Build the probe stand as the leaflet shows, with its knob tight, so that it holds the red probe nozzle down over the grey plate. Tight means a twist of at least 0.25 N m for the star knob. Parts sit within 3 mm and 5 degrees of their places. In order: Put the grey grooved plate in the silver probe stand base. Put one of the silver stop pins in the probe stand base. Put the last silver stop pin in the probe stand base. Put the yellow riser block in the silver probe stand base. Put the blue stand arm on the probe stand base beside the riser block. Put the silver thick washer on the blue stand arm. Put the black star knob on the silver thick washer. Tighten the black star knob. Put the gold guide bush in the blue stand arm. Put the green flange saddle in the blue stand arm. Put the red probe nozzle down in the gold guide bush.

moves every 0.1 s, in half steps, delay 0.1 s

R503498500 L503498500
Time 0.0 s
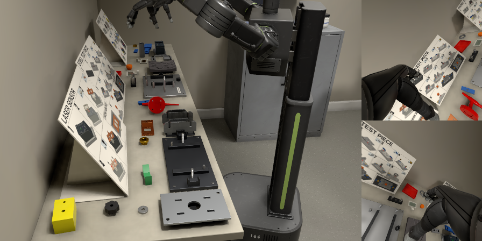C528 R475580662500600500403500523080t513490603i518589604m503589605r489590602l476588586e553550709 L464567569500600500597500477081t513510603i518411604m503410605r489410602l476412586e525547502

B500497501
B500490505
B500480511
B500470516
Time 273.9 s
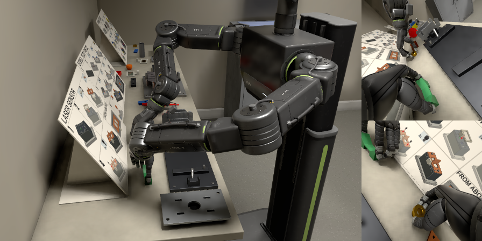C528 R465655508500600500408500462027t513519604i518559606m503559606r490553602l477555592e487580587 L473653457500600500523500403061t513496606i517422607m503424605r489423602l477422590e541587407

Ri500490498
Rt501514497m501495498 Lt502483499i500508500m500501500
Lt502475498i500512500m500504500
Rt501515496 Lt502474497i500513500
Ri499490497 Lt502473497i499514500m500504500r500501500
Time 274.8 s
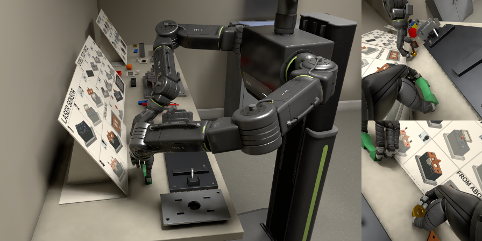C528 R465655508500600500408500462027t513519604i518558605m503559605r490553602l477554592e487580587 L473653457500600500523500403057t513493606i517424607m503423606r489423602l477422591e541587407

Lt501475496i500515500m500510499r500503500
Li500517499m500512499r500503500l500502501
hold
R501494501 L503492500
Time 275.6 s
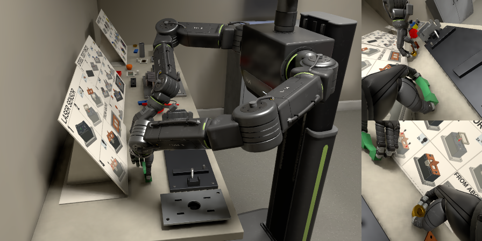C528 R466652508500600500408500462027t513519604i518558605m503559605r490553602l477554592e487578588 L473651457500600500523500403056t513493605i517424606m504424605r489427602l477425592e541585407

L503484500
hold
R501496501t500517496
R501496501
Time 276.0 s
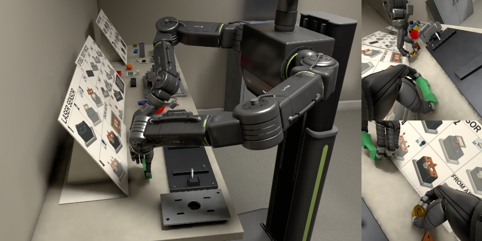C528 R466650508500600500408500462027t513519604i518558605m503559605r490553602l477554592e487577588 L473649457500600500523500403056t513493605i517424606m504424605r489427602l477425592e541584407

hold
L501498501
hold
R501496501 L501496501
R503486500 L504482501
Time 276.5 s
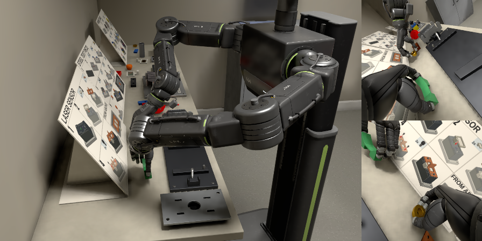C528 R466650508500600500408500462027t512519604i518558605m503559605r490553602l477554592e487576588 L473648457500600500523500403056t513493605i517424606m504424605r489427602l477425592e541584407

R504472501 L506466500
R506454500 L508442500
R507440501 L511426499500498500500
R509430502 L517420496500492500500
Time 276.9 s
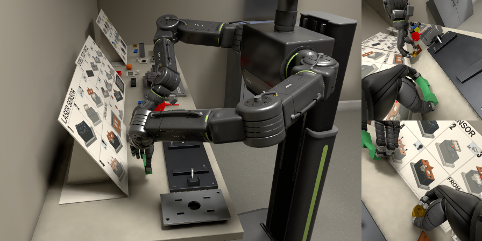C528 R466646508500600500408500462027t512519604i518558605m503559605r490553602l477554592e488575589 L473644457500600500523500403056t513493605i517424606m504424605r489427602l477425592e542582406

R509426502 L525426490500484500500
R516430501500496500500 L533436481500474500500
R523436502500490500500 L540446474500464500500
R538444500500482500500 L545452471501460499500
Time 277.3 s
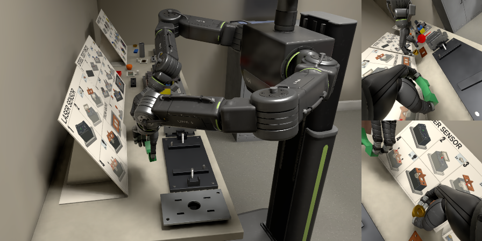C528 R467633508500600500408500461027t512519604i518558605m503559605r490553602l477554592e489569591 L477631455499600500533500405056t512493605i517424606m504424605r489427602l477425592e547575402

R550450499500476500500 L545454471501458499500
R558454499501472499500e515474516 L545454471501458499500e565464473
R559456497501472499500 L544456472499458499500
R552464499501474499500 L539462478500464500500
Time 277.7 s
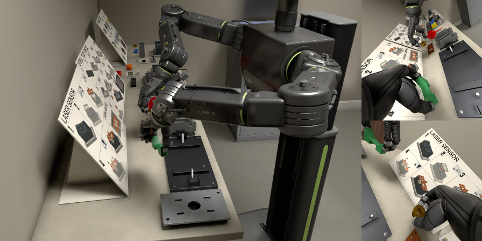C528 R474626508500600500413500451027t512519604i518558605m503559605r490553602l477554592e491565595 L483624451500600500552500415056t512493605i517424606m504424605r489427602l477425592e559570395

R541470499500480500500 L530468484500472500500
R525482499 L519482491501484499500
R511492499500494500500t502517495
hold
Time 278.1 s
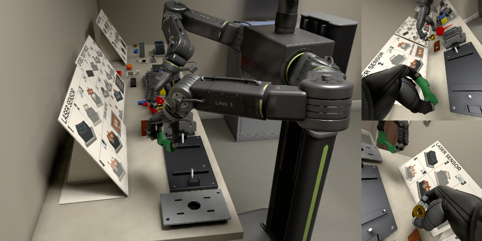C528 R482621508500600500420500440027t512519604i518558605m503559605r490553602l477554592e493562597 L489619447500600500567500426056t512493605i517424606m504424605r489427602l477425592e567566393

L501498501
hold
R504498501
hold
hold
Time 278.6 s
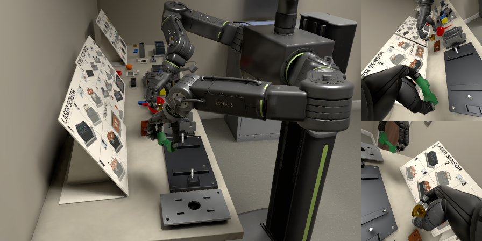C528 R482621508500600501420500440026t513519604i518558605m503559605r490553602l477554592e493562597 L489618447501600500567500426056t512493605i517424606m504424605r489427602l477425592e568566393

B499496500
B498489499
B496481498
B494473497
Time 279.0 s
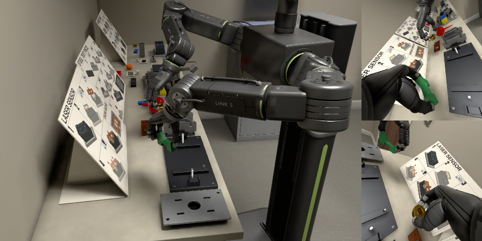C528 R482621509500600501420500440026t513519604i518558605m503559605r490553602l477554592e493562599 L489619448500600501567500426056t512493605i517424606m504424605r489427602l477425592e567566395

B492466497
Lt502474496i500515500m499510499 B490459497
B489452496
B488446495
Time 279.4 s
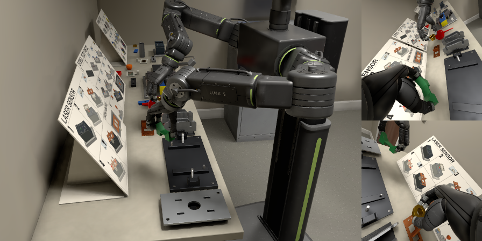C528 R480621524500600501420500440026t513519604i518558605m503559605r490553602l477554592e493562614 L487618464500600500566500425056t513493605i517424606m504424605r489427602l477425592e565566409

B487441494
B486437494
B485434494
B484431494
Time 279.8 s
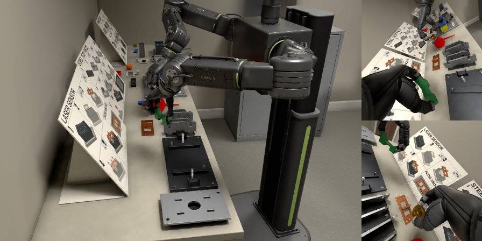C528 R479621547500600501419500441026t513519604i518558605m503559605r490553602l477554592e492562640 L484619486501600500565500424057t513493605i517424606m503424605r489427602l477425592e561566434

B483429494
B483427494
B484427493
B484428493
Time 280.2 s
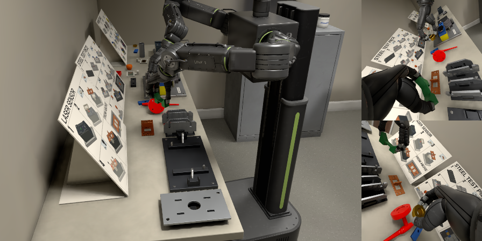C528 R477621583500600501418500443026t513519604i518558605m503559605r490553602l477554592e492562671 L482618522500600500564500423057t513493605i517424606m503424605r489427602l477425592e558566464

B484431494
B484433494
B485436494
B487441495
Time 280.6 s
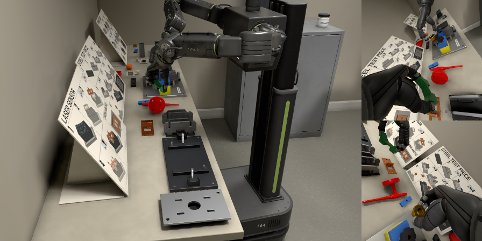C528 R476621615500600500417500445026t513519604i518558605m503559605r490553602l477554592e492562703 L479618554501600500562500422057t513493605i517424606m503424605r489427602l477425592e554566495

B488446495
B489452496
Lt500474496m501510499 B490458496
B492465497
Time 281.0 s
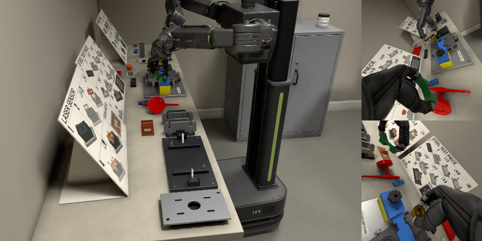C528 R475621641500600500416500446026t513519604i518558605m503559605r490553602l477554592e493562728 L478618580501600500561499421057t513493605i517424606m503424605r489427602l477425592e552566519

B494472497
B496480498
B498488499
hold
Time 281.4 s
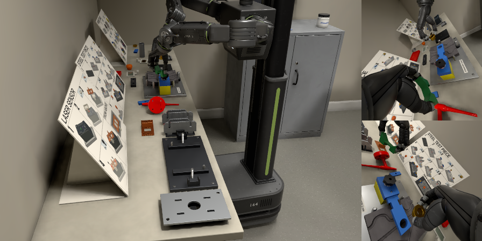C528 R475621655500600500416500447026t513519604i518558605m503559605r490553602l477554592e494562742 L477618594501600500561500420057t512493605i518424606m504423605r489427602l477425592e551566532

hold
hold
hold
hold
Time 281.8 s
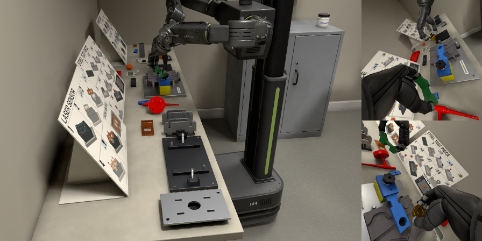C528 R475621655500600501416500447026t513519604i518558605m503559605r490553602l477554592e494562743 L477619594501600500561500420057t512493605i518424606m504423605r489427602l477425592e551566533

hold
hold
hold
R503508500 Lt502474496
